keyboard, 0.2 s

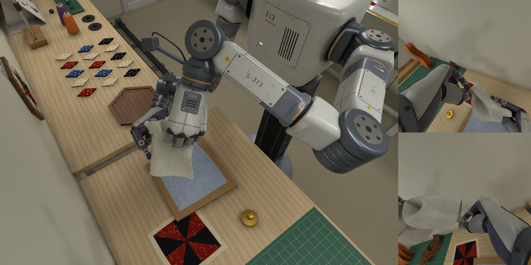R -125 606 366, 28 26 -92, -94 -9 -32, 0, tips 15 41 126, 16 54 126, 7 45 63, -10 43 56, -22 42 51. L -63 488 332, -30 96 2, 6 0 100, 0, tips 15 -32 126, 21 -49 120, 6 -44 74, -10 -40 66, -21 -39 60. Base. Camera 859, 0 81 58, 100 0 0

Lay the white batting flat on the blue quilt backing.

R> a1 r4 w4 i3 q2 j1 L> d3 f3 s2 e4
